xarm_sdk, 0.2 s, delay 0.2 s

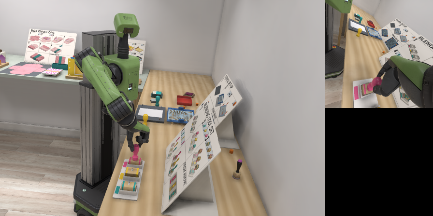R 492 -400 96, 0 0 -100, 14 99 0, 12, tips 14 27 125, 17 65 125, 7 43 72, -10 41 64. Base. Camera 1075 -1162 675, -49 78 -39, 82 56 10
arm.set_servo_cartesian([492.0, -400.5, 96.5, 179.7, 0.1, 171.7])
arm.set_gripper_position(109)
arm.move_thumb(14.1, 27.1, 124.5)
arm.move_index(16.8, 65.4, 124.9)
arm.move_middle(6.7, 43.4, 71.9)
arm.move_ring(-10.0, 40.6, 63.6)
base.move(0.0, 0.0, 0.0)

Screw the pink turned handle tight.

arm.set_servo_cartesian([492.2, -400.6, 96.8, 179.7, 0.1, 171.6])
arm.set_gripper_position(168)
arm.move_thumb(14.8, 23.1, 124.4)
arm.move_index(15.5, 71.3, 125.3)
arm.move_middle(6.7, 43.4, 72.0)
arm.move_ring(-9.9, 40.6, 63.7)
